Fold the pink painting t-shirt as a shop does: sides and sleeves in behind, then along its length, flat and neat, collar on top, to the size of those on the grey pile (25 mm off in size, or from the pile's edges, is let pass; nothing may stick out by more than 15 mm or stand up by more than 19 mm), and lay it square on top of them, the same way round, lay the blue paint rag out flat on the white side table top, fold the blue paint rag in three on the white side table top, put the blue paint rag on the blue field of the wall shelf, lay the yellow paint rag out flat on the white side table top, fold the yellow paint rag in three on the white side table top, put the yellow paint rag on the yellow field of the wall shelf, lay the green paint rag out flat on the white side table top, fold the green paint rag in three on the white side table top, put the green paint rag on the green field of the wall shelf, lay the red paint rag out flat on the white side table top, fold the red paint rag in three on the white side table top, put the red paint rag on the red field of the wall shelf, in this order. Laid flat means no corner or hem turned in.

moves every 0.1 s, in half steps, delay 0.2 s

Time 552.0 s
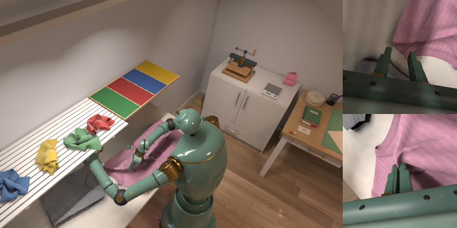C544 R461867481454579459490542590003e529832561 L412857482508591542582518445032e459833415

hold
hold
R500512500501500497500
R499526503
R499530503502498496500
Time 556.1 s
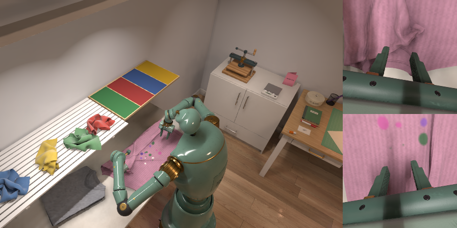C544 R520860555487598485407493536042e578815613 L451861478504597523566515426041e466829398

R541504555511470498500 L534500498492508503505
R543502553511472498500 L534498498492506503500
R544500552512472497504 L531498497494506501497
R536500543510476496500 L526498496494506501500
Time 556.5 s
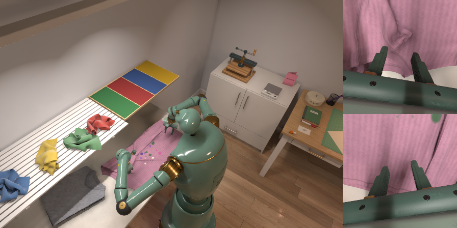C544 R529861567491599490401492514042e591813616 L458861478502599517562512422046e465828399

R522502528506484499497 L518500498
R511502514 L509500499498502501500
hold
R500498500502500499500
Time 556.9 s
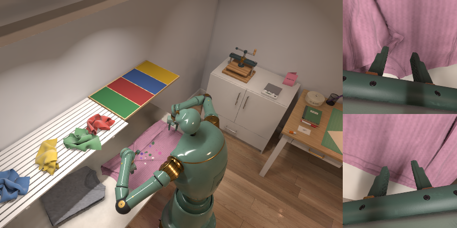C544 R534861574493600494400493501043e598813616 L462861477502599514559510420043e464827400

hold
hold
R502500499
hold
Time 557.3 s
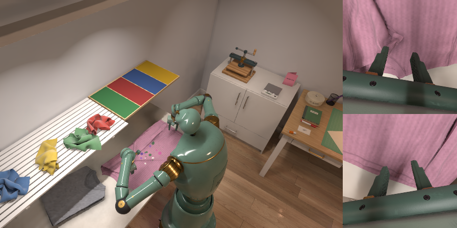C544 R534861574493600495400494501043e598812616 L462861477502599514559510420043e464827400

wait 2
R501496497 L502496499
R502486496e501488497 L502486499e499472494
R502472496e506470494 L502472499e499446491
R502458499501500502500e508454490 L502458499e502436492
R502448499e508446490 L502448499e503434493
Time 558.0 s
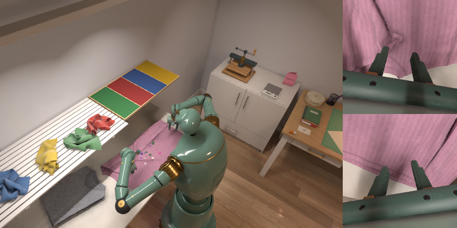C544 R535860574494600495400494501043e598811616 L462860477502599514559510420043e464825400

R502444499e506442491 L502442499e504436495
R500446500e506444491 L500444500e505440497
R500452500e506450491 L502452499e505448497
R502456499e506454491 L502458499e505452497
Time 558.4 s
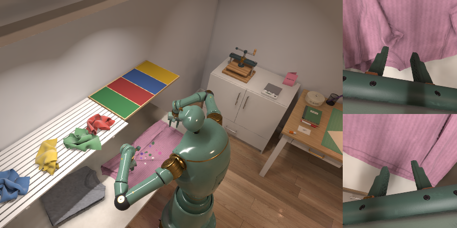C544 R535847573493600495400493501043e600797614 L462847477501599514559510420043e464807399

R500458500e506456491 L500460500e506454499
R500458500e506454491 L500456500e506454499
R502458499e505454492 L502458499e506454499
R500460500e505456492 L501460502e506454499
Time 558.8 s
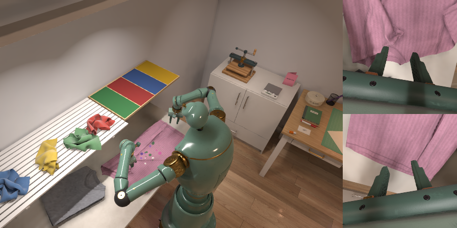C544 R535839573493600495400493501043e601789612 L462839477502599514559510420043e465799399

R500460500e505458492 L499460503e506454499
R500462500e505458492 L500462500e506454499
R500472500e505462492 L501470497e508458497
R500484500499500498500 L500484500
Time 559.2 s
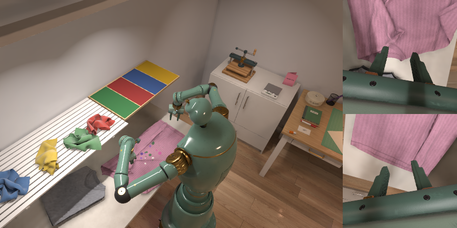C544 R535829573493600495400493501043e602777610 L462829477502599514559510420043e467786399

Le502488499
R500500500 L500500500
hold
hold
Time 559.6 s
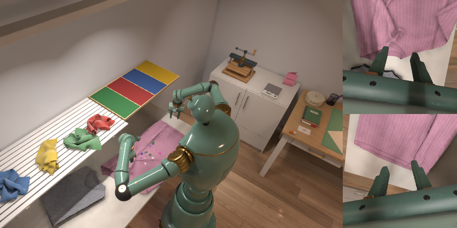C544 R535827573494600495400494501043e602774609 L462826477502599513559510420043e467783399

hold
R508504497 L500506500501504502500
R517514494500498500500 L503516501503508505503
R531526490500496500500 L504528500504514510500
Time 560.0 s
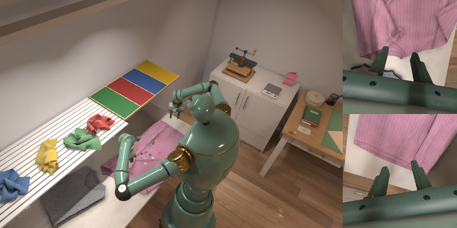C544 R535827573494600495400494501043e602774609 L462826477502599514559510420043e468783398

R541536486502496499500 L504538500505518511496
R544540487502494499500 L504542500506518513500
R544540487502494499500 L504540500506518513500
R544540484502494499500 L506542499506520513500
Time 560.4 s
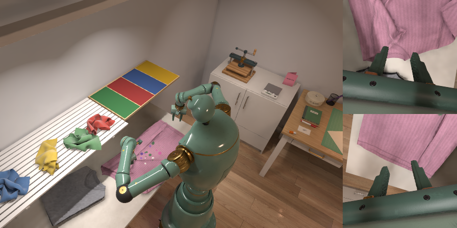C544 R541832571494600495400494499043e607777609 L463833477497599516550515415041e469786397

R542540484502496499500 L507542500507520512500
R543540485503496498500 L506542501507520512500
R543540485501494497500 L506542501506518513497
R543540485501494497500 L506544501506518513500
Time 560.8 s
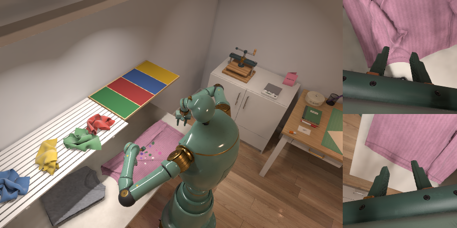C544 R550841568495600496400495494043e614781608 L464842477491597522535523409041e473789393

R544540487502494499500 L506544501506520513500
R544540487502496499500 L503546501507520515500
R542540488502496499500 L501548502505518516500
R541540486502494499500 L500552504506520517500
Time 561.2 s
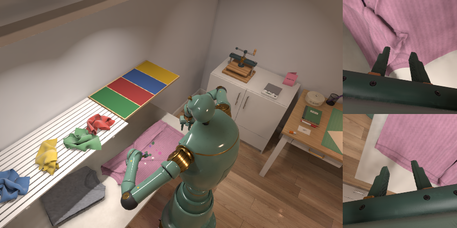C544 R561852565497600497401496490043e622785606 L465853478485595528516531406038e476793390

R540540485502494499503 L501554509506520517497
R538538486502496496500 L500556512504516514507
R531534490502496496496 L497552514502510511500
R522526493 L494542513501506506500
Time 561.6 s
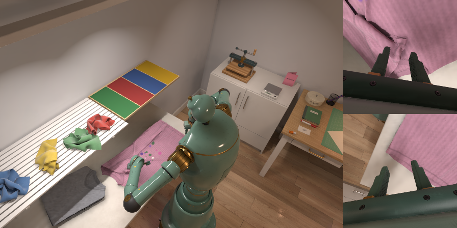C544 R568860562498600498401497486046e627788604 L465864479478592534500535406038e479797390

R514516496502498499500 L493528511
R505506497 L496512505
hold
hold
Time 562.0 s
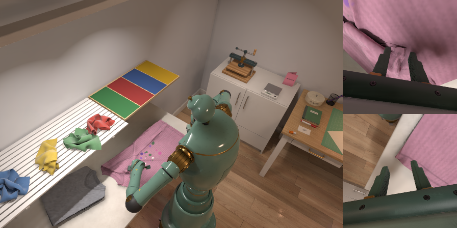C544 R574866560500600500401500484042e628790603 L464873482476590536493536407035e480803393

L500500500500500500491
hold
hold
hold
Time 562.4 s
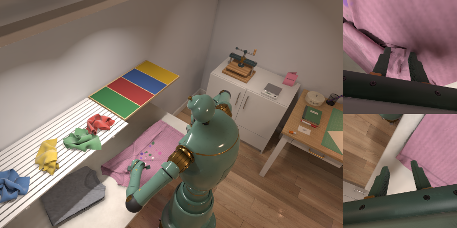C544 R574866560500600500401500484042e628790603 L464874482476590536493536407030e480803393

L500498500500498500492
hold
L499500498
L499500498
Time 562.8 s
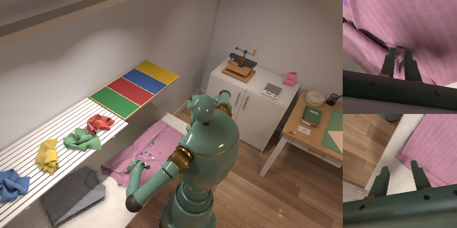C544 R573866560500600500401500484042e628790603 L464874482476590536494536407018e480804393

L500500500500500500491
hold
hold
hold
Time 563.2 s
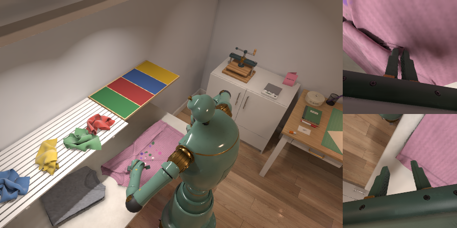C544 R573866560500600500401500484042e628790603 L463874482476590536494536407008e480804393

L499500498500500500495
hold
hold
hold
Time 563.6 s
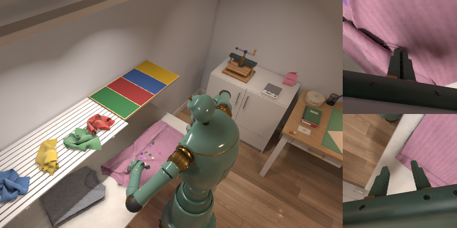C544 R573866560500600500401500484042e628790603 L463874482476590536494536407003e480804393

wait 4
L507494496508506505500
L515490490517510508500
L520488487520510509500
R502500499 L521490489517510508500
L522496491517508508500
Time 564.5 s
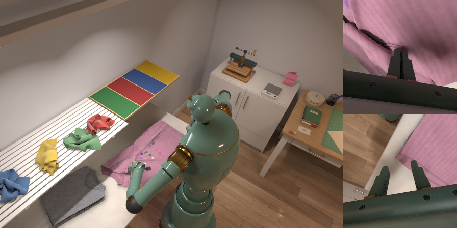C544 R573866560500600500401500484042e628790603 L465873481474587542489541409003e481801390

L521498492516506507500
L515500493
hold
hold
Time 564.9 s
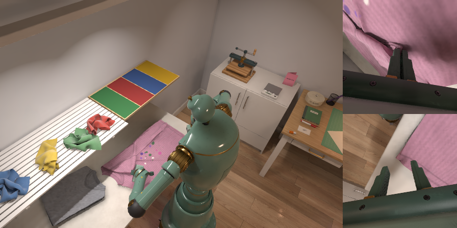C544 R574866560500600500401500484042e628790603 L470872478472579555481551416003e485797383

hold
L500498500
hold
L500500500
L502504499502500499500
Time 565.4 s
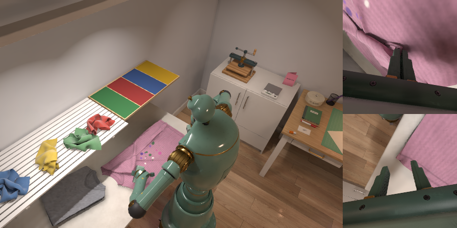C544 R574866560500600500401500484042e628790603 L470872478472579555481551416003e485797383

L503508498502500499515
L503506498502500499514
hold
hold
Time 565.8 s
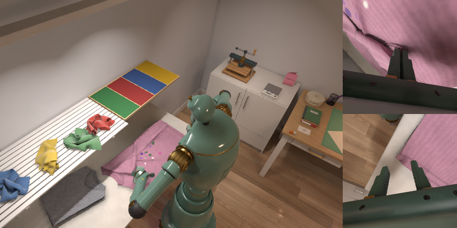C544 R574866560500600500401500484042e628790603 L470873478473579556481552417017e486798383

L501498497500500500505
L505488492
L509474485500500500511
L516460476
